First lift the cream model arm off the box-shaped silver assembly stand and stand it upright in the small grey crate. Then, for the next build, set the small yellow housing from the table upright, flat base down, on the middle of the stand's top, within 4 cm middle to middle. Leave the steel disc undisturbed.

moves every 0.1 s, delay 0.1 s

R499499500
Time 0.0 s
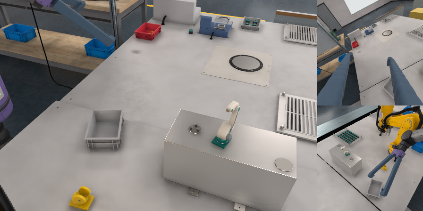C539 R437609516535563569561540432190e328474487

R505499495500501499500
R513500486499501498494
R523502475499502498500
R531503466498503497497
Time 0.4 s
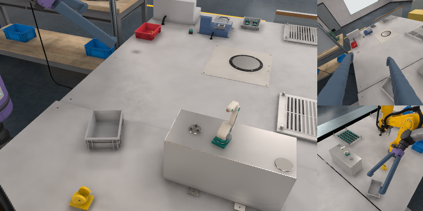C539 R443610510537563568561539431184e332476484

R534504462498504496500
R535504462497505495496
R536504462497505495500
R536504461497505495496
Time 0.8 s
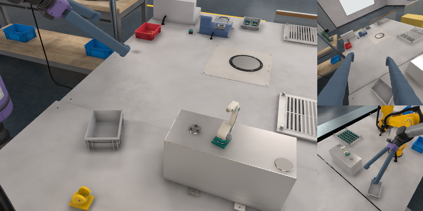C539 R459613494543563564559533427177e340483475

R536504460497505495500
R536504461496505495496
R536504461496506495500
R536504461496506496497
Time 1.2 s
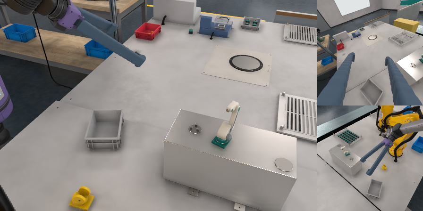C539 R475615477550563559557527423169e348491467

R536503460496506496500
R537503461496506495496
R536504461496505495500
R536504461496505495496
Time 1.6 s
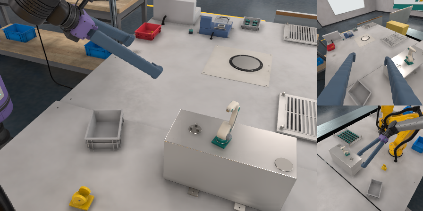C539 R491618459556564553554521418162e355500460

R537504461496506495500
R536503461496506495496
R536502461496506495500
R536504461496506496497
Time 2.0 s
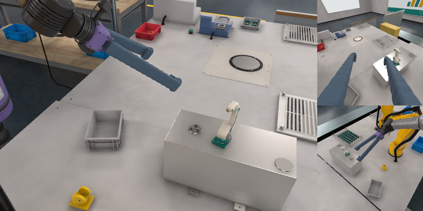C539 R508620442562564546550514414154e363510453

R536505461496506496500
R537504461495505495496
R537503460495505495500
R536503461495506496497
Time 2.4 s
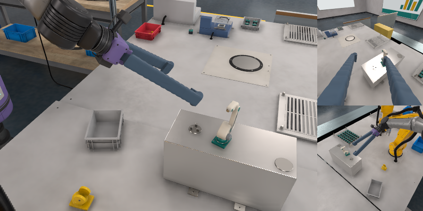C539 R524623425566564539546508411147e371524446

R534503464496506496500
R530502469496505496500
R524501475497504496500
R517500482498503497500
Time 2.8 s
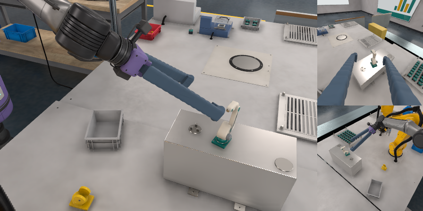C539 R537625412569564533541502409144e378539442

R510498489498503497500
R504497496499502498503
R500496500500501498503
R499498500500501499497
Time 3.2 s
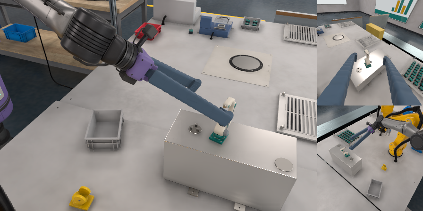C539 R539625409571563531539500408147e379541441

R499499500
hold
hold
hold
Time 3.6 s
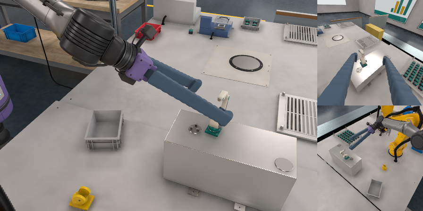C539 R539625409572563530539500408143e379540441

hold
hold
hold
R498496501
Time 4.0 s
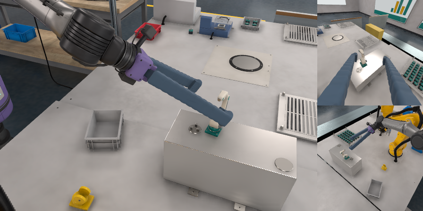C539 R539625409572563530539500408143e379540441

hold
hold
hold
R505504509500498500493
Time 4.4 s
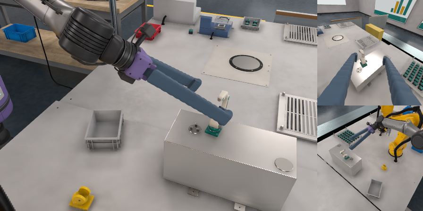C539 R539625409572563530539500408143e378540441

R511508518500497500486
R515512523500496500500
R514512525500496499492
R514511524500496499500
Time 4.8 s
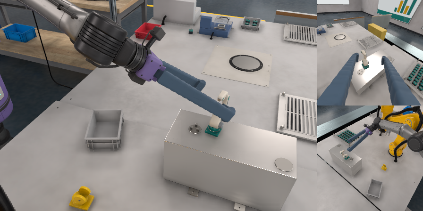C539 R545630418570563534544500410121e384546443

R514512524500496499493
R515513524500496499500
R514511522500496499496
R511508518500497500500
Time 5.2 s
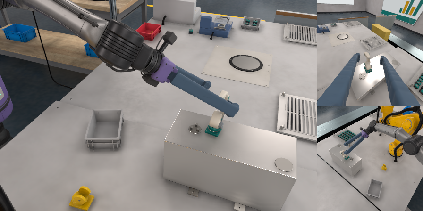C539 R551636428567563538549500413110e390555446

R509506514500498500500
R505502509
R500498503501499499500
R498498500
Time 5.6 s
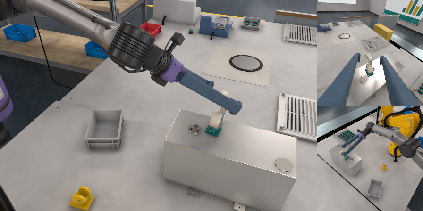C539 R554638433566563540552500414110e392560447

R499500499500500499460
R500498500500500499460
R498496500500500500460
R499498500500500500460
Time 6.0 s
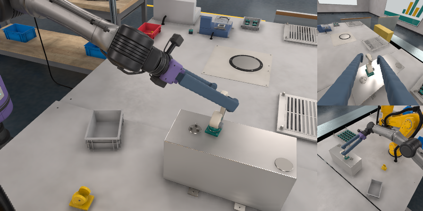C539 R554638432566563540552500414064e392560447

R500498501500500500460
R499497500500500500460
R499498500500500500476
hold
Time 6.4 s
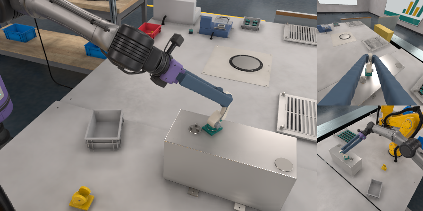C539 R554638432566563540552500414018e392561446

R499497501
R498492500
R497484499
R495476498
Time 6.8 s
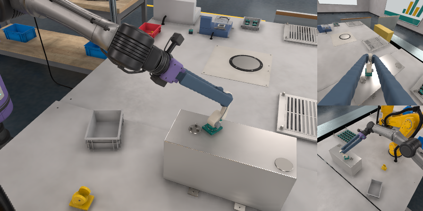C539 R554636432566563540552500414018e392559447

R494474498
R495476499
R497480499
R498488500
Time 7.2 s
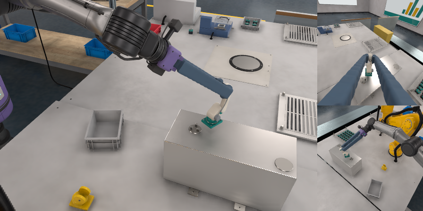C539 R552627431566563540551500414018e390556447

hold
R499497500
hold
R497497501
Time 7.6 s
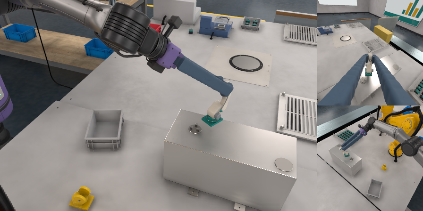C539 R552626431566563540552500414018e390556446

R490497505
R481495509500501500500
R473493512499502500500
R468494515
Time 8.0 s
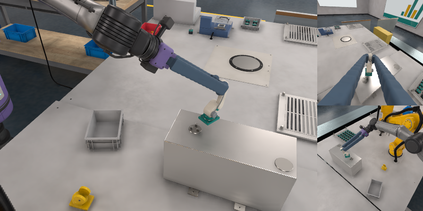C539 R546625433569561539550499413018e383538449

R466497517499501503500
R462497518
R457495521500500503500
R453494522500501503500
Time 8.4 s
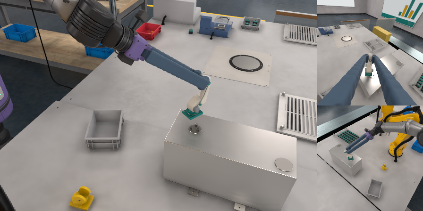C539 R530625440570561536547498412018e372517456

R451494523500501503500
R452495523501500503500
R452497522501500503500
R452501522501500502500
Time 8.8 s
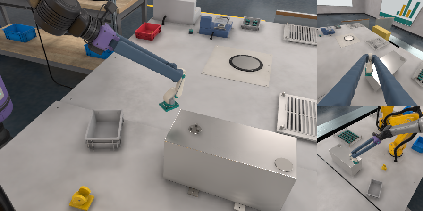C539 R509624449571562534544499410018e358499464

R452505522500500502500
R454511522500500502500
R456516522501500502500
R458521520501501502500
